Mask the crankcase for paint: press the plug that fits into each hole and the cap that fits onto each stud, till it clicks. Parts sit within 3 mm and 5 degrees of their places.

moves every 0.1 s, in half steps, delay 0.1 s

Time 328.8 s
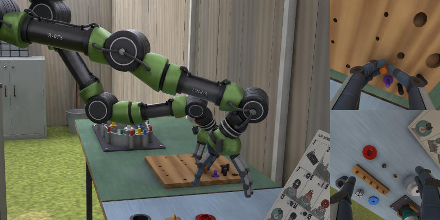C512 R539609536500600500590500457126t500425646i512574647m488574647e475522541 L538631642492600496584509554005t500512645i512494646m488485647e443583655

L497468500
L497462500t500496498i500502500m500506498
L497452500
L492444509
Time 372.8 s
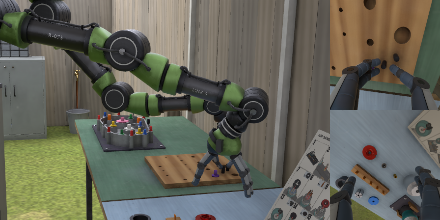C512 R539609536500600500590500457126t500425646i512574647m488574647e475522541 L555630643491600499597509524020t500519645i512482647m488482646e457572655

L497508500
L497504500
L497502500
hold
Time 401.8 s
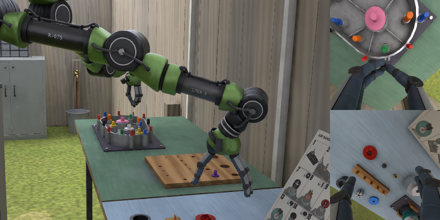C512 R539609536500600499590500457126t500425646i512574647m488574647e475522541 L461609823504600493428507569001t500509645i512491647m488491646e431553737

L493516504
L494514497
L496510496
L497506497
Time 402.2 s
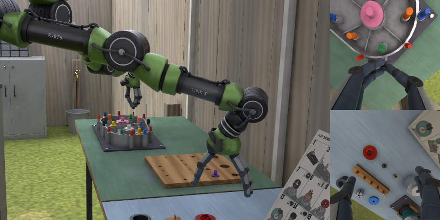C512 R539609536500600499590500457126t500425646i512574647m488574647e475522541 L460612824504600494427507568001t500509645i512491647m488491646e431551738

Li500504498m500502499
L497500497
hold
hold
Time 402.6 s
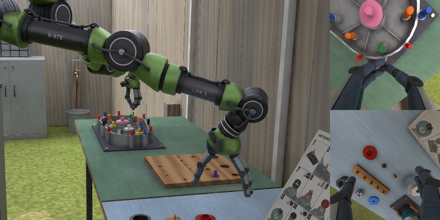C512 R539609536500600499590500457126t500425646i512574647m488574647e475522541 L460613824504600494427507568001t500509645i512491646m488491646e431551738

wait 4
L497498494
hold
hold
hold
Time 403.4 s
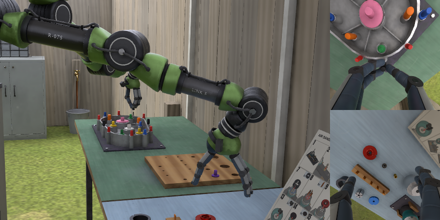C512 R539609536500600499590500457126t500425646i512574647m488574647e475522541 L460613824504600494427507568001t500509645i512491646m488491646e431552738

L497500497
L497502497
L498502496
L498502496
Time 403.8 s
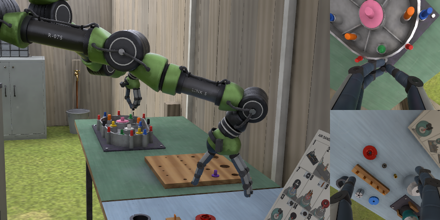C512 R539609536500600499590500457126t500425646i512574647m488574647e475522541 L460614824504600494427507568001t500509645i512491646m488491646e431552738

L498502496
L498502496
hold
hold
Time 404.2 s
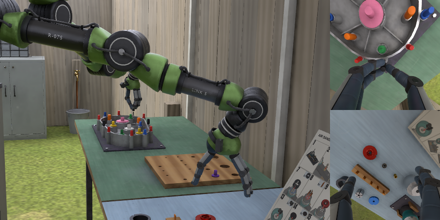C512 R539609536500600499590500457126t500425646i512574647m488574647e475522541 L460615823504600494427507568001t500509645i512491646m488491646e431552738

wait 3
L499498499
L499500499
L499502499
L499504499
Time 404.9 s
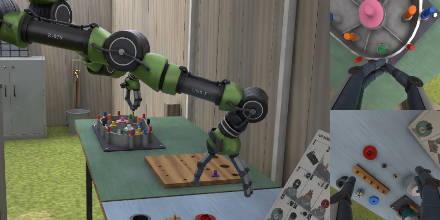C512 R539609536500600499590500457126t500425646i512574647m488574647e475522541 L460615823504600494427507568001t500509645i512491646m488491646e431552738

L499506499
L497506497
L497506497
hold
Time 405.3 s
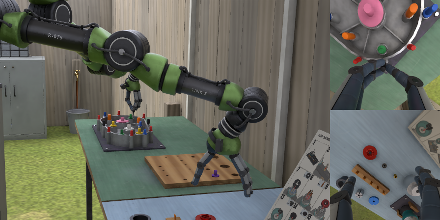C512 R539609536500600499590500457126t500425646i512574647m488574647e475522541 L460616823504600494427507568001t500509645i512491646m488491646e431551738

L497502497
hold
hold
hold
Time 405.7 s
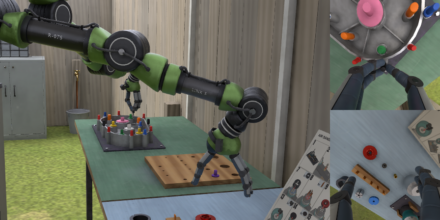C512 R539609536500600499590500457126t500425646i512574647m488574647e475522541 L460617823504600494427507568001t500509645i512491646m488491646e431551738

L496500499t500495498
L496502499m500503499
L496504499
L497506497i500504499
L497506497
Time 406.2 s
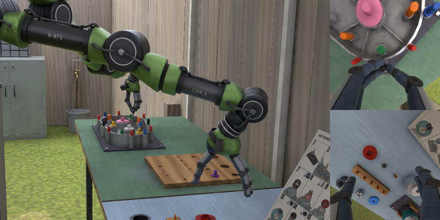C512 R539609536500600499590500457126t500425646i512574647m488574647e475522541 L460618824504600494427507568001t500509645i512491646m488491646e431551738

L499506499
L499506499
L499506499
L497508497
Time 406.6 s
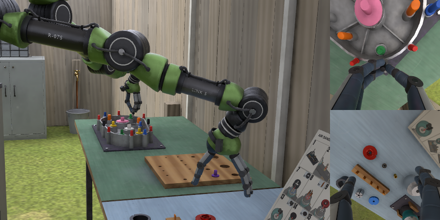C512 R539609536500600499590500457126t500425646i512574647m488574647e475522541 L460619824504600494427507568000t500509645i512491647m488491646e432550739

L497508497
L498508496i500505498
L500508497
hold
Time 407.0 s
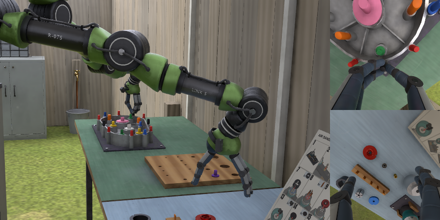C512 R539609536500600499590500457126t500425646i512574647m488574647e475522541 L460621824504600494427507568000t500509645i512491647m488492646e432550739

L499506499t500495498
L499508499i500506498
L499510499t500494498m500503500
hold
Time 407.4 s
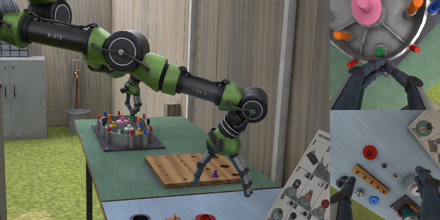C512 R539609536500600499590500457126t500425646i512574647m488574647e475522541 L460621824504600494427507568000t500508645i512491647m488492646e432549739

hold
Lt500495498m500502499
Lm500503498
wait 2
L500504497
L500500497
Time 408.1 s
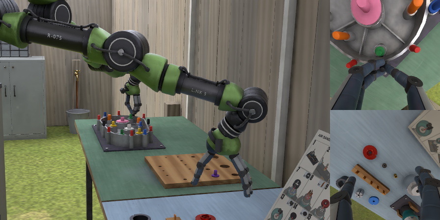C512 R539609536500600499590500457126t500425646i512574647m488574647e475522542 L460622824504600494427507568000t500507645i512491647m488494646e432548740

L500498497
L500494497
L500492497
L500490497
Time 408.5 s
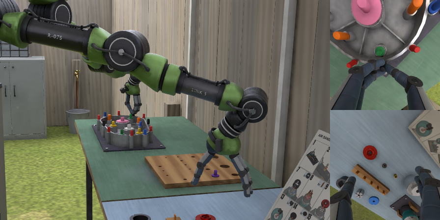C512 R539609536500600499590500457126t500425646i512574647m488574647e475522541 L460621824504600494427507568000t500508645i512491647m488494646e432549739

hold
hold
hold
L500492497
hold
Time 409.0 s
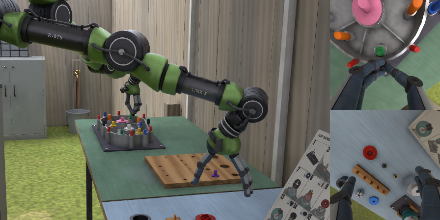C512 R539609536500600499590500457126t500425646i512574647m488574647e475522541 L460621824504600494427507568000t500508645i512491647m488494646e432550739

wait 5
Lt500497499i500503499m500501500
Lt500499500i500500501m500499500
Lt500502500i500498500m500498500
Lt500503500i500497500m500497500
Lt500504499i500496499m500496500
Lt500506499i500494499m500492500
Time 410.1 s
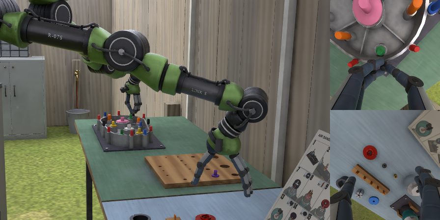C512 R539609536500600499590500457126t500425646i512574647m488574647e475522541 L460620824504600494427507568003t500511646i512489648m488493646e432550739

Lt500506500i500494499
Li500496500m500495501
Li500499500m500497501
hold
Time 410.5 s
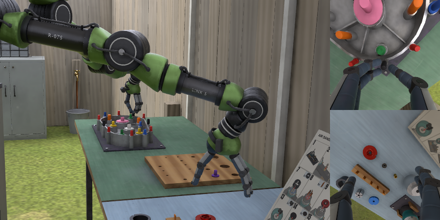C512 R539609536500600499590500457126t500425646i512574647m488574647e475522541 L461620824504600494427507568016t500517645i512483647m488485646e432550739

Li500501500
hold
L497496497
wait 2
L497490497
L496484496
L496476496
L496470496
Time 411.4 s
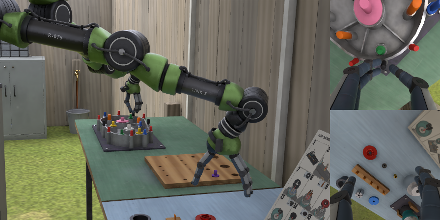C512 R539609536500600499590500457126t500425646i512574647m488574647e475522541 L460619824504600494427507568016t500517645i512484647m488484647e432550739

L497460497
L498452496
L500440497
L497430494
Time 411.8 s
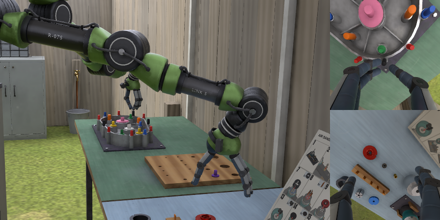C512 R539609536500600499590500457126t500425646i512574647m488574647e475522541 L460614824504600494427507568016t500517645i512484647m488484647e431552738

L491420489499504499500
L482418478499508499500
L466424452499514499500
L451434424500520500500t500504500i500496500m500495500
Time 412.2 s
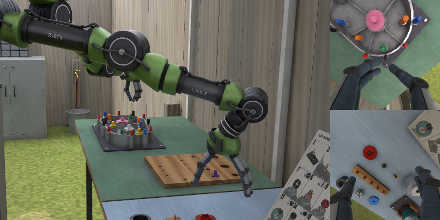C512 R539609536500600499590500457126t500425646i512574647m488574647e475522541 L459602822504600494428507569016t500517645i512484647m488484647e430554737

L437454400500526500500t500513500i500487500m500487500
L430472388500530500500t500520500i500479500m500479500
L427486382497534500500t500526500i500474500m500474500
L427494382497534500500t500527500i500472500m500472500
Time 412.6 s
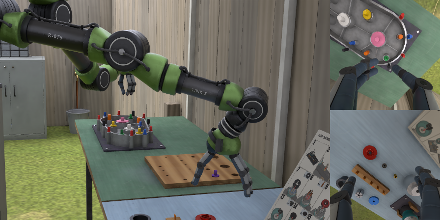C512 R539609536500600499590500457126t500425646i512574647m488574647e475522541 L451594809504600494437507577037t500528646i512474647m488474647e424569726

L430498388497534500500t500528500i500471500m500471500
L433498393497530500500t500526500i500476500m500476500
L440498403497528500500t500521500i500481500m500481500
L445498413497526500500i500487500m500487500
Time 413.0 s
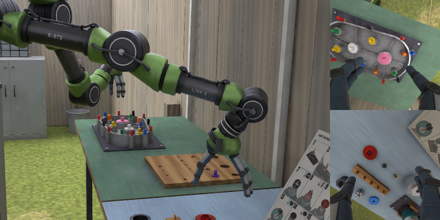C512 R539609536500600499590500457126t500425646i512574647m488574647e475522541 L440593791503600493453507588102t500560646i512441648m488441648e416582713

L452500425499522501500t500508499i500491499m500490499
L457500435499520501500
L461500445499516501500
L469498451499514499500
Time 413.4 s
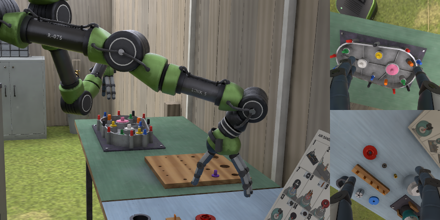C512 R539609536500600499590500457126t500425646i512574647m488574647e475522541 L432593778502600493465507593126t500575645i512427647m488427647e410588703

L473498458499510499500i500499500
L479500464499510499500
L482500469
L487500476500506500500
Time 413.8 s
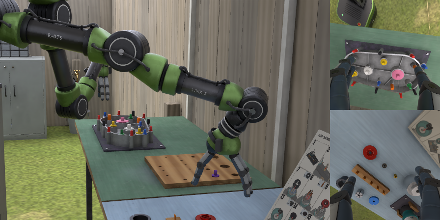C512 R539609536500600499590500457126t500425646i512574647m488574647e475522542 L428593771502600492471508595126t500575645i512426647m488426647e407591697

L488500481500504500500
L491500486500504500500
L493500487
L493500490
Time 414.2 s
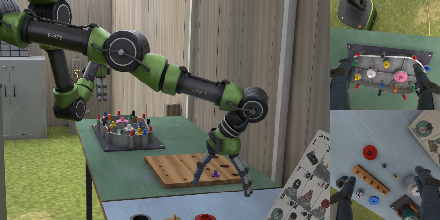C512 R539609536500600499590500457126t500425646i512574647m488574647e475522542 L426593767501600492474508596126t500575645i512426647m488426647e406592694

hold
hold
hold
hold
